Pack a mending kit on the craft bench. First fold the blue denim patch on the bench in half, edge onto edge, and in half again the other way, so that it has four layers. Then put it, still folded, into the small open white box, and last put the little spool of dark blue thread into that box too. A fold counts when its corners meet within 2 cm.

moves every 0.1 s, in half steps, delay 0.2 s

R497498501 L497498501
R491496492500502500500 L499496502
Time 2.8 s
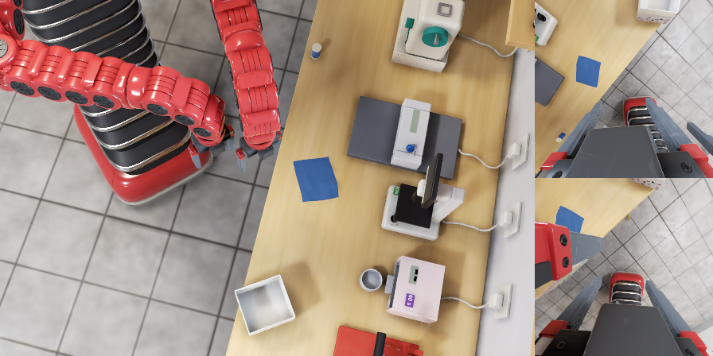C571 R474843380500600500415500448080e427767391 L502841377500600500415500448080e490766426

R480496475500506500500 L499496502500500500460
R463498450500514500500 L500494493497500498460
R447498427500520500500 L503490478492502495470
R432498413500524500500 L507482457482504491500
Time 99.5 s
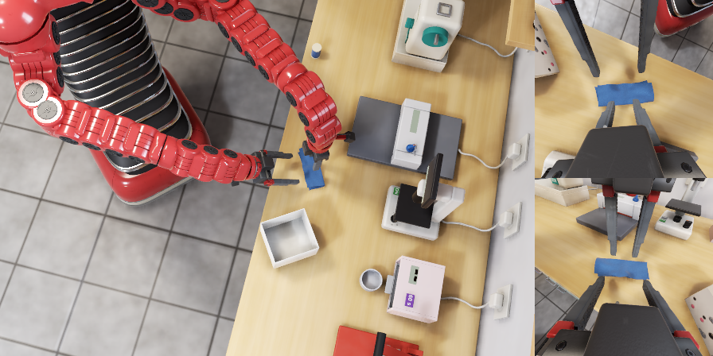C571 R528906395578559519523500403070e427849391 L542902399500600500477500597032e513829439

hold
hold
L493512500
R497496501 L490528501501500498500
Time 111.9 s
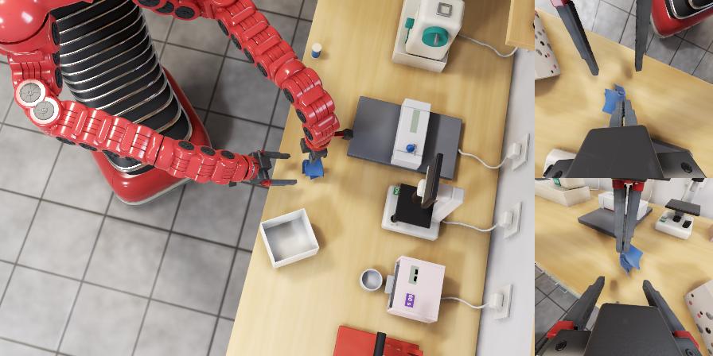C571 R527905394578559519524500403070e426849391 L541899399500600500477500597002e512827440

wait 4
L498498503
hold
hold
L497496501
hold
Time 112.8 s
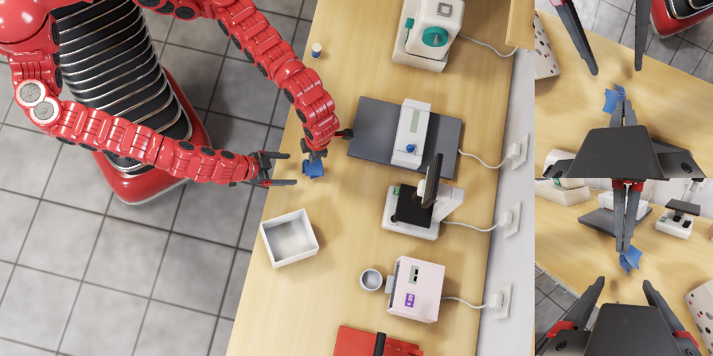C571 R527905394578559519524500403070e426849391 L541899400500600500477500597002e512828440

hold
L496496509506500502500
L494496520514498504500
L492494531523498505500
L489492538530500505500
L487490542532500506500
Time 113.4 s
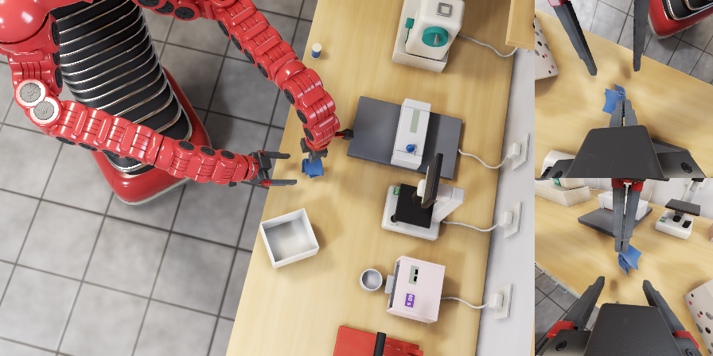C571 R526905394578559519524500403070e426849391 L541899400500600502477498597002e512827439

L486490541532500506500
L489496528524500504500
L492508516515500503500
L497512498504500501500e495512475
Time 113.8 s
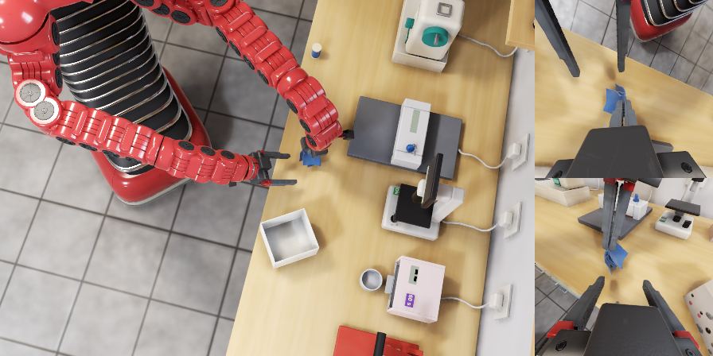C571 R527905394578559519524500403070e426849391 L539898407495598520477480595002e512822432

L502508482494500498500e498502484
R497496501 L503502473486500496500e500486500
L505500470480500494500
L504502479476500494500e506486542
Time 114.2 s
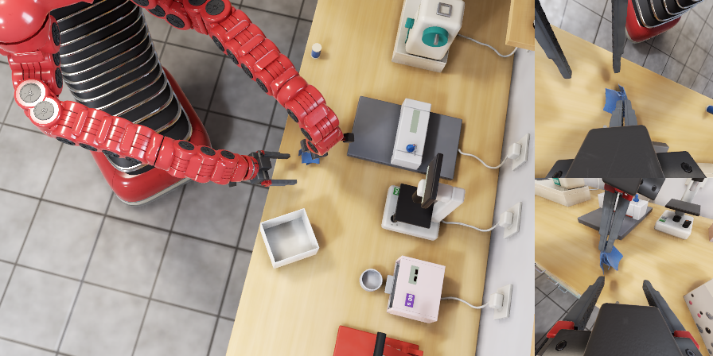C571 R527905394578559519524500403070e426849391 L539900408493597525477474594002e511822427

L503504485469500492500e507504569
L502504489465500492500e508530594
Re504502498 L498506489462500492500e506558601
L496504488461500494500
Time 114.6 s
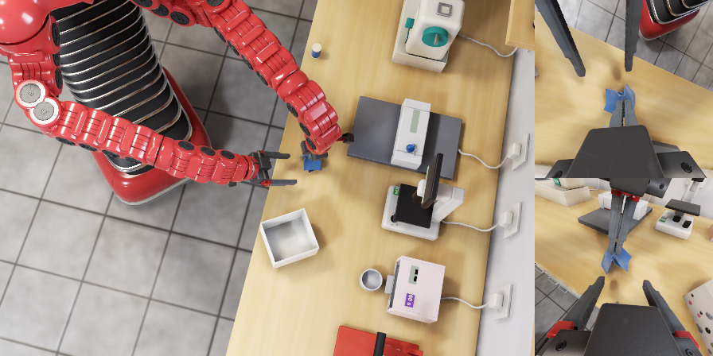C571 R526905394578559519524500403070e426849391 L540901404497599515477485596002e511819432

L498500482463502495500
L497492472468508494500
L499486473478510493500
Re501502498 L498494492486500496500e459618486
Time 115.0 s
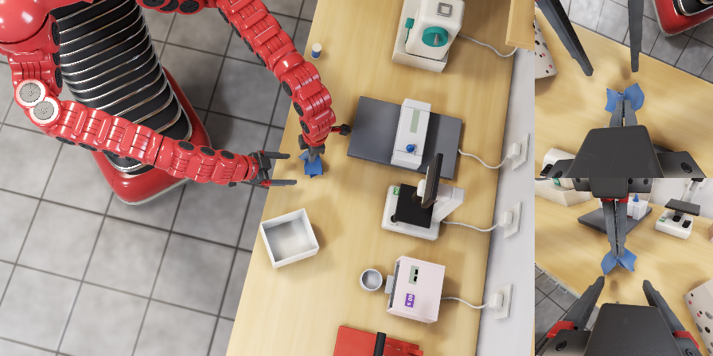C571 R526905394578559519524500403070e426849391 L540902401503600492477509597002e511827448

L498504513493492500500e456626476
L500510522495488504500e460620474
hold
hold
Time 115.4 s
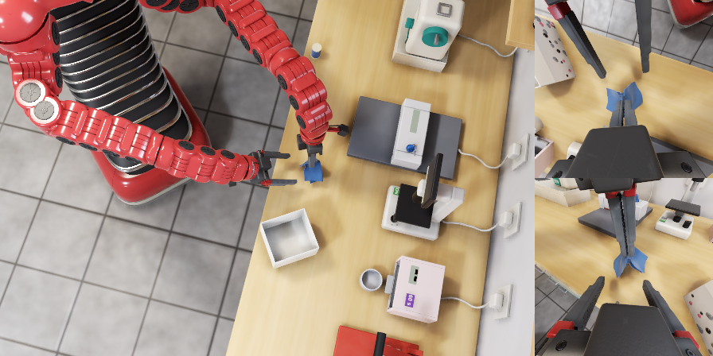C571 R527905395578559519524500403070e426849391 L540900396506598481485520597002e508834450

hold
hold
L496498502
hold
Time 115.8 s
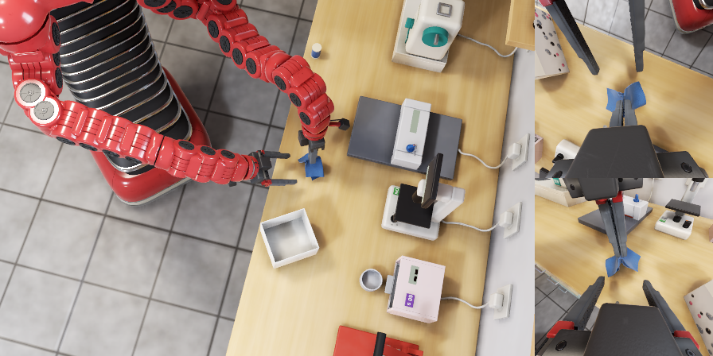C571 R527905395578559519524500403070e426849391 L541902400504598481477520595002e505845449

L498500499498500499500
L498508492492500497500e492520495
L500516488489500498500e486534489
L500524486494500498500e487536480
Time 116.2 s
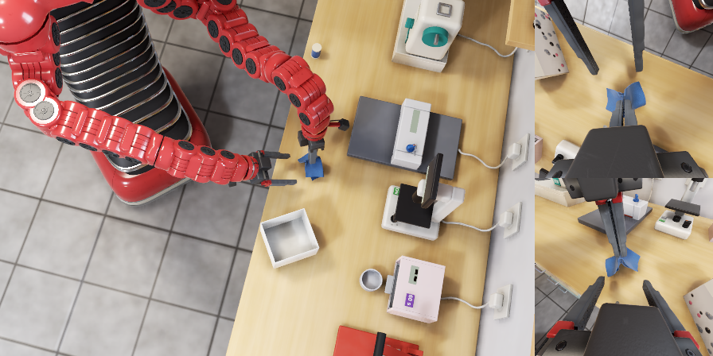C571 R526905394578559519524500403070e426849391 L541902400505598481477520595002e504845449

L500530488504500501500e502524475
L500530488514500500500e521500471
L500528493522500503500e536476471
L499524497528500504500e546450463
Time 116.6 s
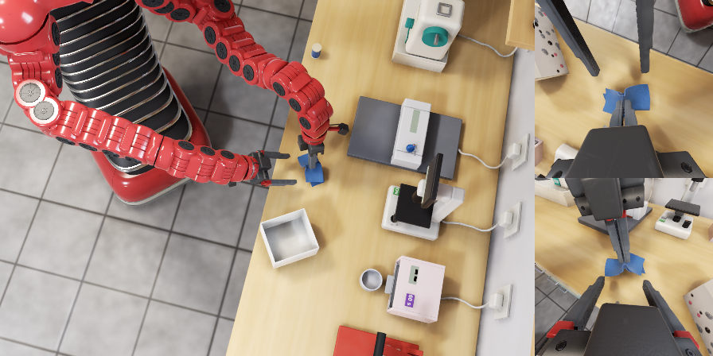C571 R526905394578559519524500403070e426849391 L541908398505598479477521595002e503850446

L499520502530500505500e542440453
L498516503526500505500e532442451
L495508504517498504500e520456463
Le509474479
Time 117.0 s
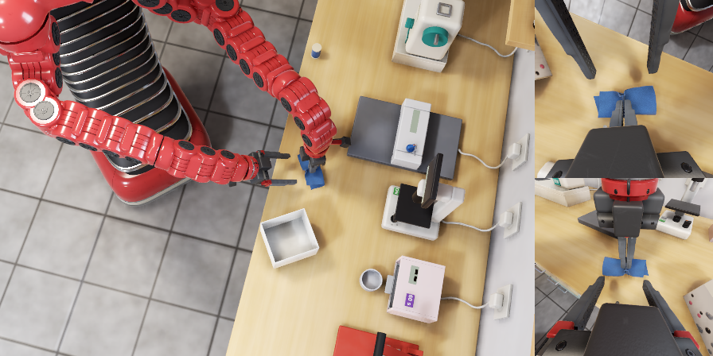C571 R527905394578559519524500403070e426849391 L542913397501600496477504597002e509844440

hold
L496504502
hold
R497496501
